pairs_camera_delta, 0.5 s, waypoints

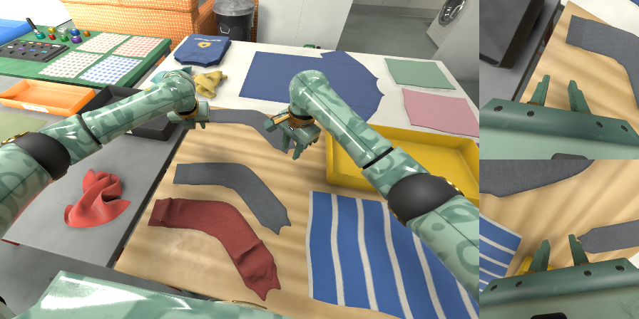R 153 -27 612, 2 60 80, -56 -65 51, 36. L -144 -115 680, -1 21 98, 100 -1 1, 36. Base. Head 10 52. Camera 1406, 0 -62 -79

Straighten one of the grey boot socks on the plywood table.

R: position x=-2 y=-22 z=+33 rotation rx=+10.6 ry=+4.8 rz=-12.6 | L: position x=+12 y=-29 z=+40 rotation rx=+5.9 ry=+0.6 rz=+0.7 | base forward=+0 left=+0 turn_left=+0.0
